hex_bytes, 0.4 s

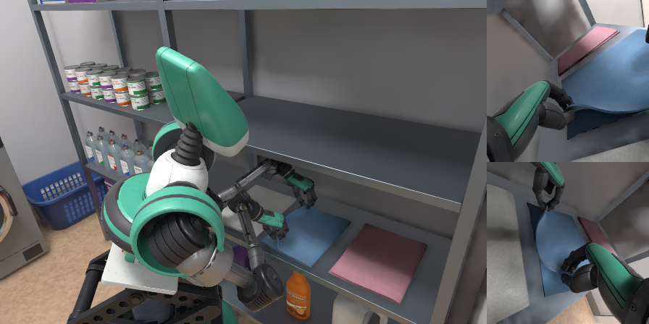R 62 842 999, 10 99 2, 98 -10 15, 3, tips 15 39 123, 24 57 125, 6 56 124, -10 43 56, -22 41 51. L 197 835 1169, 17 98 -11, -81 21 55, 1, tips 17 -41 123, 24 -58 125, 6 -57 124, -10 -43 56, -22 -42 51. Camera 872, -3 47 88, 100 7 0

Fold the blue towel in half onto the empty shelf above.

7E68606EA6DD7FC7FBFFF8008008008008008007FC7EE7FA80080080080080080080178970A8088087FFFFF800800800800800800800800800800800800800800800
